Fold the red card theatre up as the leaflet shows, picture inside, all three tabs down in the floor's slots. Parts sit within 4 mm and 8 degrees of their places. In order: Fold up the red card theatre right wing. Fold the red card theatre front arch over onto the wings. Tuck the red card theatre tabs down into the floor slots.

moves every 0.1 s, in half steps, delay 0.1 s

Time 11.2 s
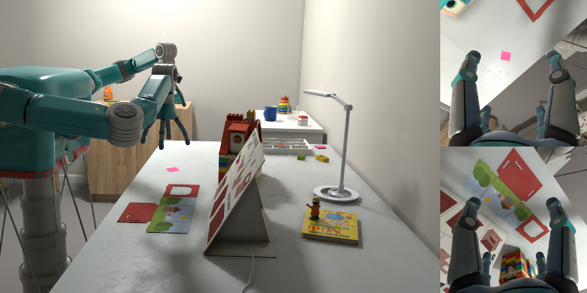C514 R456573580500600500503500600126t500427623i572500623m500572623r428500623e438548516 L443557680500600500497500400126t500573623i573500623m500427623r427500623e388527721

Ri508500496r492500496
Ri516500491r484500491
Ri516500491r484500491
Ri514500491r486500491
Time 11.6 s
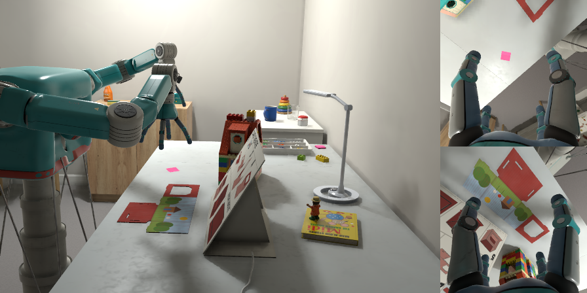C514 R456573580500600500503500600126t500427623i585500617m500572623r415500617e438548516 L443557680500600500497500400126t500573623i573500623m500427623r427500623e388527721

Ri510500493r490500493
Ri508500494r492500494
hold
hold
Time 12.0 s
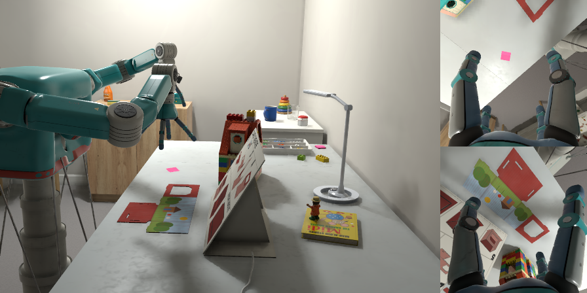C514 R456573580500600500503500600126t500427623i596500609m500572623r404500609e438548516 L443557680500600500497500400126t500573623i573500623m500427623r427500623e388527721

R500504494t500508500m500492500
R500510488t500512500m500488500e502502486
R500514484t500512500m500489500e502502476
R502514482t500509499m500490499e502502474
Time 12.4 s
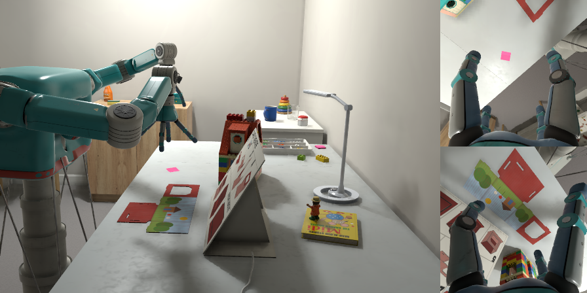C514 R456576578500600500503500600110t500438624i596500608m500562624r404500608e438548513 L443557680500600500497500400126t500573623i573500623m500427623r427500623e388527721

R502518480t500507500m500490500e501500472
R502520480t500505500m500489500e501496470
R502520476t500505500m500488500e501494468
R502520474t500506500m500489500e501490464
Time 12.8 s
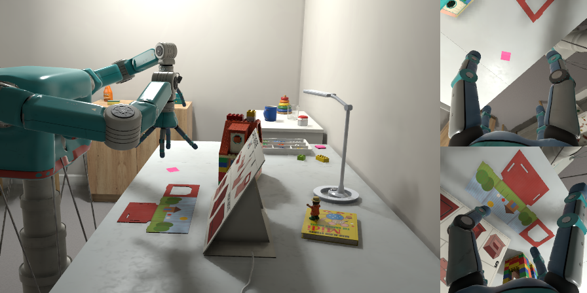C514 R457580574500600500503500600094t500445623i596500608m500552623r404500608e439548508 L443557680500600500497500400126t500573623i573500623m500427623r427500623e388527721

R504522474t500507500m500489496e501488464
R504524474t500508500m500488492e499492464
R500526474t500508500m500488490e497502468
R499526472t500508498m500488491
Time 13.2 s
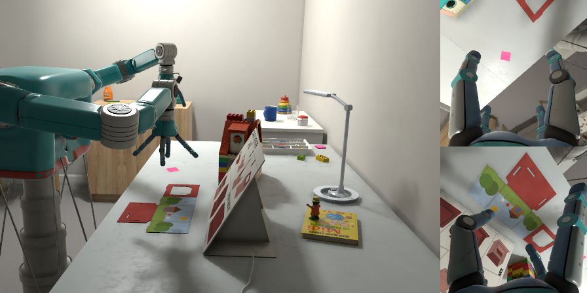C514 R458586567500600500503500600068t500454623i596500608m500536617r404500608e438546499 L443557680500600500497500400126t500573623i573500623m500427623r427500623e388527721

R499528470t500508495m500489494
R501530470t500510492m500489497
R503530470t500511490m500493499
R503530470t500511492m500495500
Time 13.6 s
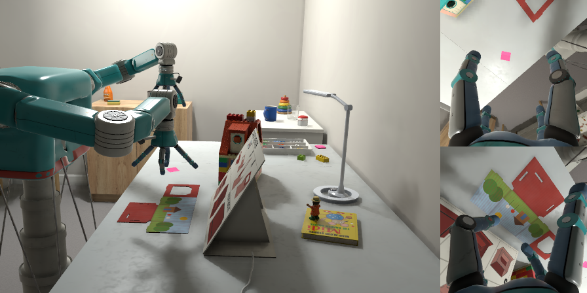C514 R458593561500600500503500600044t500466616i596500608m500524611r404500608e437550492 L443557680500600500497500400126t500573623i573500623m500427623r427500623e388527721

R503530468t500509495m500495500
R501530468t500506498
R503530468t500505500
R505528470t500505500m500499500
